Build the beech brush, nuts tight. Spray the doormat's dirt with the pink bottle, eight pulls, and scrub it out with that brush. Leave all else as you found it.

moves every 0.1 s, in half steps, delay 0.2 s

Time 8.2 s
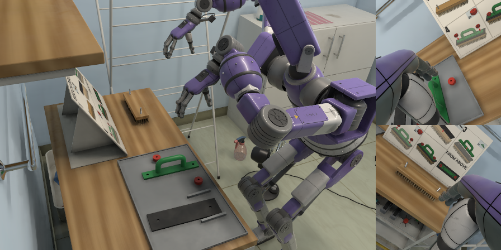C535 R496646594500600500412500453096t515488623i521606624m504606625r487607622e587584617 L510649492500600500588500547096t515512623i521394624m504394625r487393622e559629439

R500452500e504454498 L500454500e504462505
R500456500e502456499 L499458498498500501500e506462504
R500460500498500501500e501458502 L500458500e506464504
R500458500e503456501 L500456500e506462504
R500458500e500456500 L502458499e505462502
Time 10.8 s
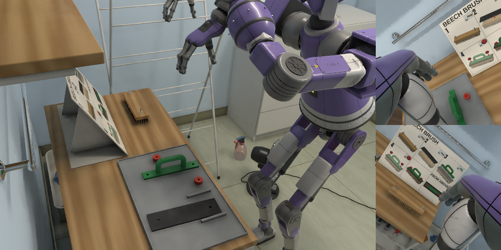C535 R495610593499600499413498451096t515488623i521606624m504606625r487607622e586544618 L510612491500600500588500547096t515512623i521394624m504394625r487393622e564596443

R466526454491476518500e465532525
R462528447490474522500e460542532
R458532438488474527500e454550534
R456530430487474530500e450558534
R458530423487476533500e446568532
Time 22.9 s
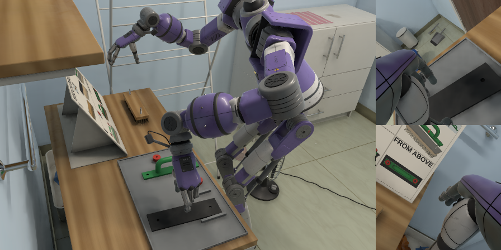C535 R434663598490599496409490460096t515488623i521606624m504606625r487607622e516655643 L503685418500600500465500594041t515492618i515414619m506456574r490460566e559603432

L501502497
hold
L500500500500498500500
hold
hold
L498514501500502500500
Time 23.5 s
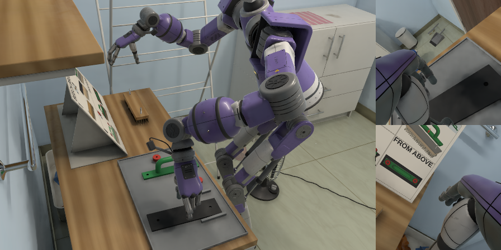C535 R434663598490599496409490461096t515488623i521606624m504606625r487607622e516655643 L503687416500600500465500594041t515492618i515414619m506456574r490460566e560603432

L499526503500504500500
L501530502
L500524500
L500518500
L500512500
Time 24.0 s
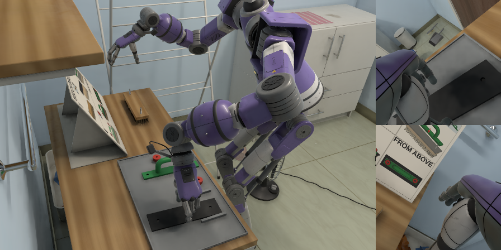C535 R434664598491599496409490461096t515488623i521606624m504606625r487607622e516655643 L503691416500600500466500594041t515492618i515414619m506456574r490460566e558604432

L500510500
L500508500
hold
Lt500498497i500503496
L500508500t500495493i500505493
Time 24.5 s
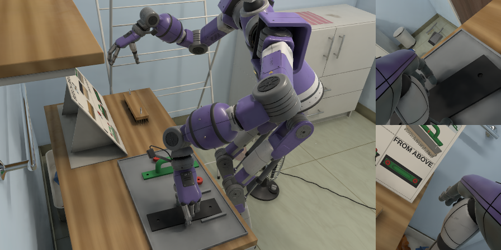C535 R434663598490599496409490461096t515488623i521606624m504606625r487607622e516655643 L503694416500600500466500594041t515492617i515414619m506456574r490460566e557605432

L500510500t500495492i500505492
Lt501496493i501504492
Lt500500501i500500501
Lt500497500i500503500m500501499r500500499
Lt500494499i500507498m500500497r500500497
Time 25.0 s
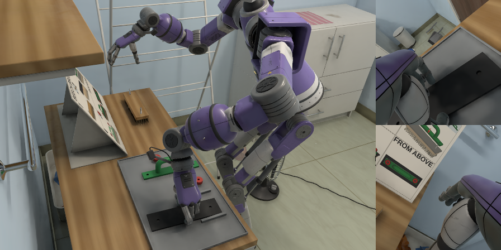C535 R434664598491599496409490461096t515488623i521606624m504606625r487607622e516655643 L503696416500600500466500594034t515487609i516419609m506456574r490460566e556605432

L500498500i501506497
L500496500m500500497r500500497
L500494500t500493498i501507498m500500497r500500497
L500492500t500493498m500500497
L500488500m500500497r500500497
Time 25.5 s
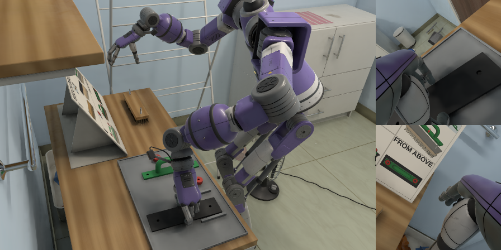C535 R434663598491599496409490461096t515488623i521606624m504606625r487607622e516655643 L503695416500600500466500594033t515487610i516420610m506456570r490460562e556605432

L500486500
L500486500m500500497r500499497
L500484500
L500484500m500500497r500499498
L501486502
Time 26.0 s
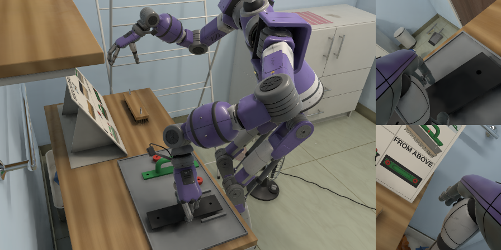C535 R434663598491599496409490461096t515488623i521606624m504606625r487607622e516655643 L503692416500600500466500594033t516486609i515419610m506456566r490459558e558605432

L501492502m500499498r500499498
L500496500
hold
hold
L504496500500514500500
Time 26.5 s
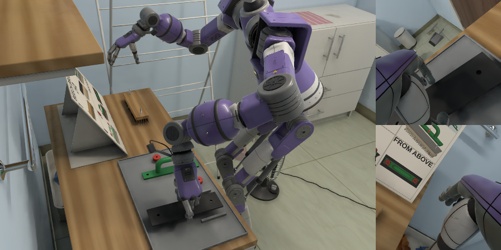C535 R434663598491599496409490461096t515488623i521606624m504606625r487607622e516655643 L503690416500600500466500594034t516486609i515419610m506455563r490458556e559604432

L510492502500530500500
L512492503500536500500
L514494502500538500500
L512498501500538500500
L513500500500538500500
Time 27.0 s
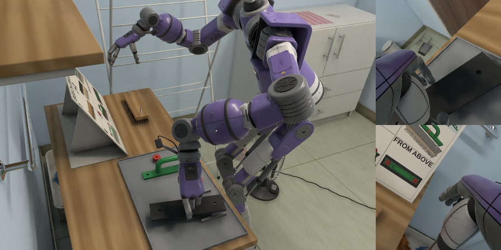C535 R434663598490599496409490460096t515488623i521606624m504606625r487607622e516655644 L505688417500600500489500599034t516486609i515419610m506455563r490458556e568604431

L513500500500538500500
L513500500501538502500
L512498501501538502500
L512498503500538500500
L512500503500538500500
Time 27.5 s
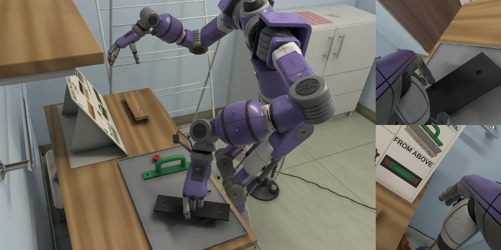C535 R434663598491599496409490460096t515488623i521606624m504606625r487607622e516655644 L508688417500600500520500598034t516486609i515419610m506455563r490458556e579605431

L514500502500538500500
L513500500500538500500
L513500500500538500500
L512500501501538502500
L514500502501538502500e539498513
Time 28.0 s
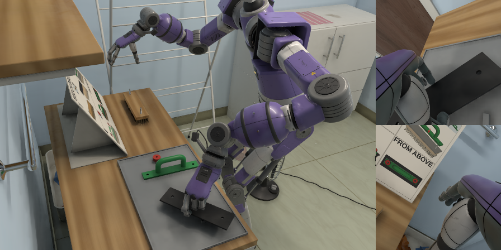C535 R434663598491599496409490460096t515488623i521606624m504606625r487607622e516655644 L512688417500600499555500583034t516486609i515419610m506455563r490458556e592604434

L514500502502538499500e535498513
L512500501502538499500e527492510
L512502501500538500500
L512504501500536500500
L513508500500532500500
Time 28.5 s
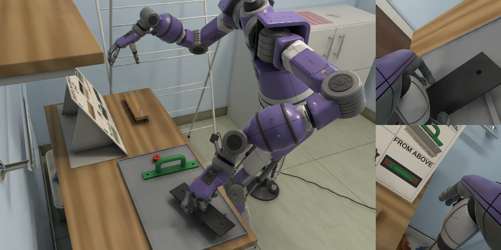C535 R434663598490599496409490461096t515488623i521606624m504606625r487607622e516655643 L515688418500600500578500562034t516486609i515419610m506455563r490458556e599603437

L509510500501526502500
L507510501501518502500
L503508501500510500500
L501508502500506500500
L501508502
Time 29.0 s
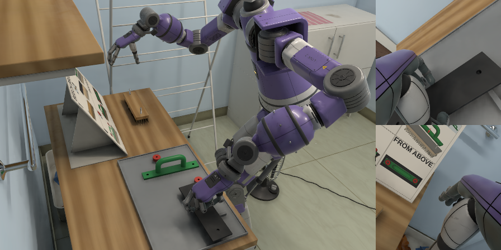C535 R434664598491599496409490460096t515488623i521606624m504606625r487607622e516655643 L517690418499600500591500542034t516486609i515419610m506455563r490458556e600599437

L500510500
L500508500t499495499i501506499r500499500
L500502500t499498500i500502500r500499500
L500496500t500501501i500499501r500501500
L500492500t500502502i500498502r500501500
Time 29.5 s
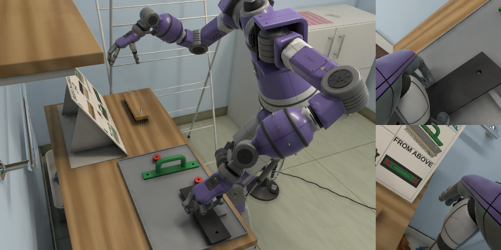C535 R434663598491599496409490460096t515488623i521606624m504606625r487607622e516655643 L517693418500600500591500540034t515486609i516419610m506455563r490457556e599600436

L500490500t500502503i500497504
L500482500t500506508i500494510m500501505r500501504
L500472500t500508512i500496513m500500506r500501505
L501466502t499507511m500500506r500501505
L501466502t500504506i500498504m500500506r500501506
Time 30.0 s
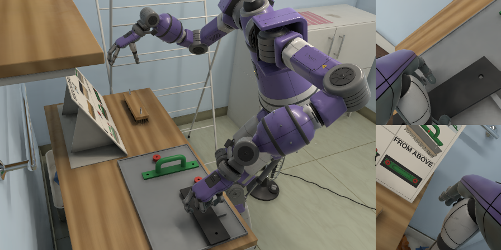C535 R434663598491599496409490461096t515488623i521606624m504606625r487607622e516655643 L517689418500600500591500540041t515491616i515413618m506456565r490459558e600598437

L500478500t502500502i500498501m500501505r500501505
Lt501500500m500501504r500500504
hold
Lt499501500
hold
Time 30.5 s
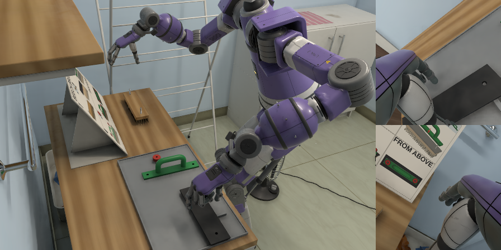C535 R434663598491599496409490461096t515488623i521606624m504606625r487607622e516655643 L517684418500600500591500540047t516496624i515410625m506457574r490460565e602595438

Lt500502500i501497500m500500504
Lt500506501i503492501m499495523
Lt500512500i506488500m499472544
Lt500513499i506489499m500448544
Lt500509498i506493498m501448527
Lm502462508
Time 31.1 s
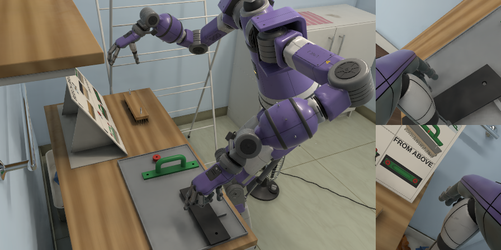C535 R434663598491599496409490461096t515488623i521606624m504606625r487607622e516655643 L517684418500600500591500540069t515506625i519399626m505444609r490460566e602595438

Lm501482500
hold
Li500496499
hold
hold
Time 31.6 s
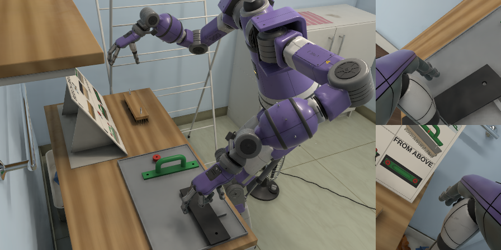C535 R434663598491599496409490461096t515488623i521606624m504606625r487607622e516655643 L517684418500600500591500540096t515512623i524398626m506394625r490460566e602595438

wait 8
Lt500493501i500505501m500503500
Lt500491501i500510501m500509500
Lt500491501i500513501m500513500
Lt500494500i500505500m500511500
Lt500494500i500504500m500506500
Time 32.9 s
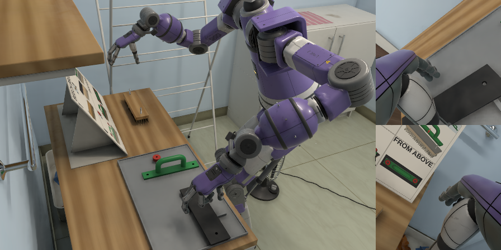C535 R434663598491599496409490461096t515488623i521606624m504606625r487607622e516655643 L517684418500600500591500540089t515505624i524402625m506400625r490460566e602595438

Li500501500m500501500
L502502499t500489501i500506500m500504500r500500498
L503518497t500499500i500501500m500501500r500500501
L506534493r500500501
L504536494
L501528497
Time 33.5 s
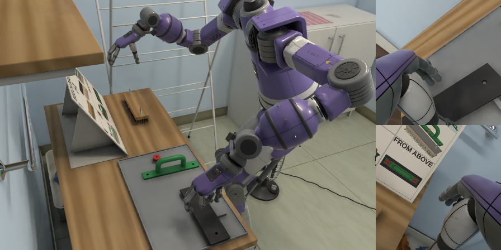C535 R434663598490599496409490461096t515488623i521606624m504606625r487607622e516655643 L518686418500600500591500540070t515495625i524410626m506410625r490460565e601596437

L500516500
L500510500
hold
hold
L500500500
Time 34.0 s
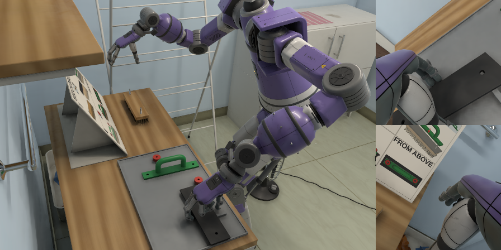C535 R434663598491599496409490461096t515488623i521606624m504606625r487607622e516655643 L518692417500600500591500540073t515497624i524409626m506409625r490460566e599598437

Lt500494500i500504500m500505500
hold
Lt500494500i500504500m500505500
Lt500495500i500504500m500505500
Lt500495500i500505500m500505500
Lt500495500m500501500
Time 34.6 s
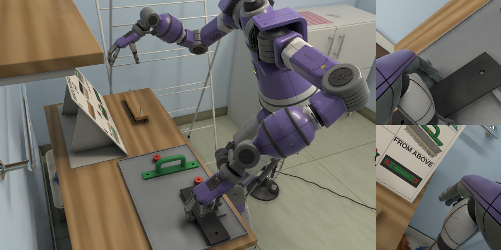C535 R434663598491599496409490461096t515488623i521606624m504606625r487607622e516655643 L518692417500600500591500540064t515492624i524412625m506414625r490460566e599598437

Lt500501500i500505500m500499500
Lt500497500i500501500m500502500
Lt500489500i500505500m500506500r500500498
Lt501480498i499508500m500510499r500500497
Lt501479497i499509499m500510498
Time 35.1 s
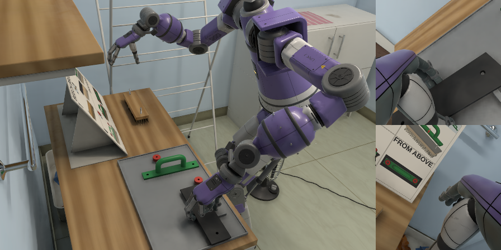C535 R434663598491599496409490461096t515488623i521606624m504606625r487607622e516655643 L518692417500600500591500540058t515490624i524417626m506416625r490460566e599598437

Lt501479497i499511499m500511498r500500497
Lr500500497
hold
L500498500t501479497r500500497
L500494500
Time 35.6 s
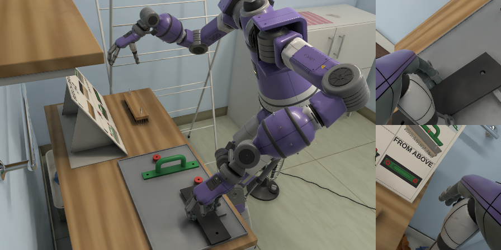C535 R434663598491599496409490461096t515488623i521606624m504606625r487607622e516655643 L518692417500600500591500540054t515487624i523417625m507418625r490459561e599598437

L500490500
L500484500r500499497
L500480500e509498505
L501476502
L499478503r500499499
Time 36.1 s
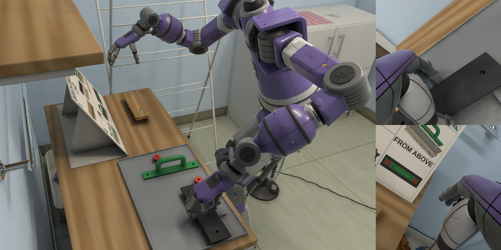C535 R434663598491599496409490461096t515488623i521606624m504606625r487607622e516655643 L518689417500600500591500541054t515487625i524417625m507418625r490459558e600597437

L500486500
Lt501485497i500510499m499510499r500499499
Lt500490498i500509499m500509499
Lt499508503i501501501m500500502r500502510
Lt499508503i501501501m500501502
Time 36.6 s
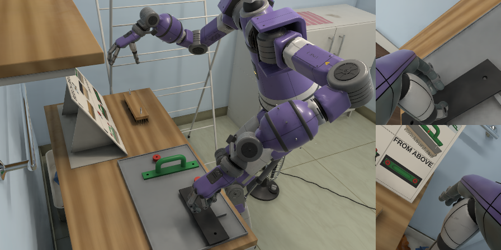C535 R434663598490599496409490461096t515488623i521606624m504606625r487607622e515655644 L518686417500600500591500540018t516464621i523431624m506431623r490457556e602596438

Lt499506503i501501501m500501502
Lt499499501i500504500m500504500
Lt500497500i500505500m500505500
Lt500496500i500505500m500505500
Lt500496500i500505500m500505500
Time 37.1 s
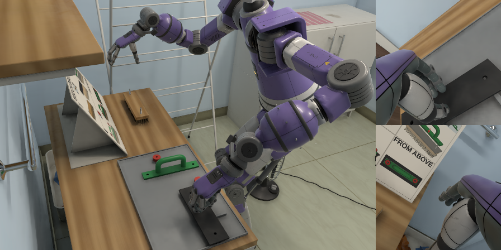C535 R434663598491599496409490461096t515488623i521606624m504606625r487607622e515655644 L518686417500600500591500540018t515469624i524435625m506435625r490460566e602596438

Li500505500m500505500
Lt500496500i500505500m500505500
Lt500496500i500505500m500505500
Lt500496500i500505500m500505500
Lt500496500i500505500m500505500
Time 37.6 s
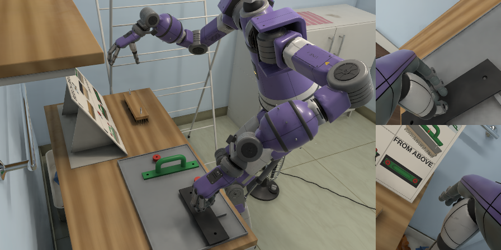C535 R434663598491599496409490461096t515488623i521606624m504606625r487607622e515655643 L518686417500600500591500540005t515463624i524443625m506443625r490460566e602596438

Lt500507500i500493500m500493500
Lt500514500i500485500m500486500
Lt500519500i500483500m500480500
Lt500519500i500481500m500481500
Lt500519500i500482500m500482500
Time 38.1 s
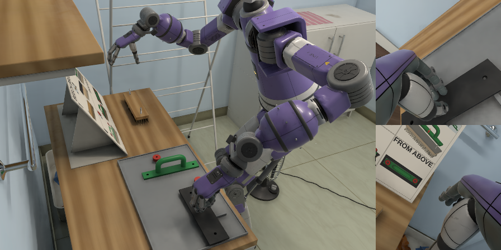C535 R434663598491599496409490461096t515488623i521606624m504606625r487607622e515655643 L518686417500600500591500540017t515469624i524437626m506437625r490460566e602596438

Lt500519500i500481500m500482500
Lt500514500i500486500m500487500
hold
hold
Lm500499500
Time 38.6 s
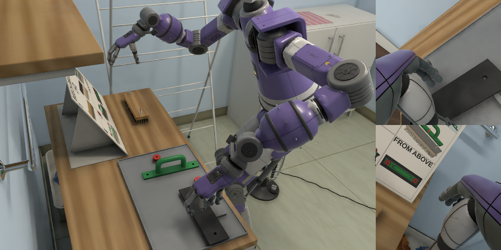C535 R434663598491599496409490461096t515488623i521606624m504606625r487607622e515655643 L518686417500600500591500540072t515497625i524409626m506410625r490460566e602596438

L497510499
L495526498
L494532496
L497528497
L500520500
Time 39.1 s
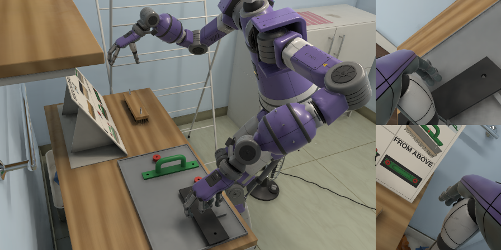C535 R434663598491599496409490461096t515488623i521606624m504606625r487607622e515655644 L517690417500600500591500540073t515498625i524409626m506409625r490460566e599598437

L502512499
L500506500
L500504500
hold
hold
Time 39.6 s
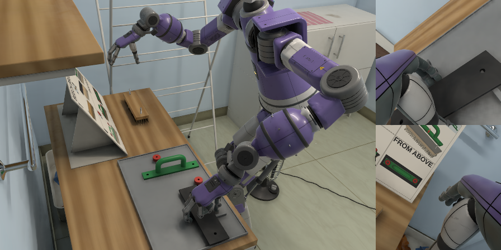C535 R434663598490599496409490461096t515488623i521606624m504606625r487607622e515655643 L517693417499600500591501540073t515498625i524409626m506409625r490460566e598599436

Lt500496500i500503500m500505500
hold
Lt500496500i500503500
Lt500495500i500503500m500505500
Li500503500m500505500
Lt500495500i500503500
L500500500t500495500i500504500m500505500
L500496500t500495500m500505500
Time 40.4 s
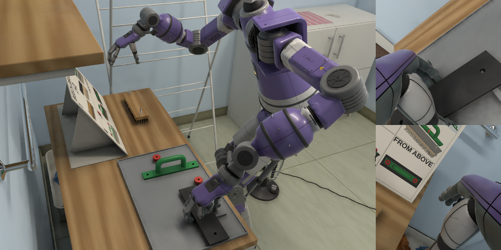C535 R434663598491599496409490461096t515488623i521606624m504606625r487607622e515655644 L517693417499600500591501540065t515494624i524414626m506414625r490460566e598599436

L501492502t500495500i500504500m500505500
L501486502t500501500i500505500m501500500
L500478500m500499500
L500474500t500493500i499501500m500503500
L500478500t501484499i499503499m499507499r500500497
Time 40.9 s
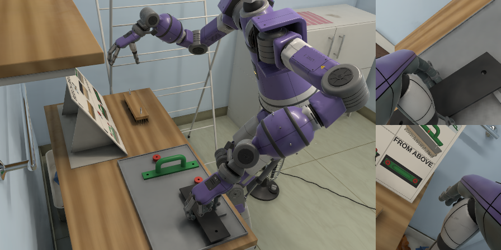C535 R434663598491599496409490461096t515488623i521606624m504606625r487607622e515655643 L517691417500600500591500540058t515491624i524419626m507418625r490460566e599599436

Lt501478497i499507499m500510498
Lt501481498r500500497
Lt501480497i500510499m500512497r500500497
hold
L500492500495500498500t500481497i499510499r500500497
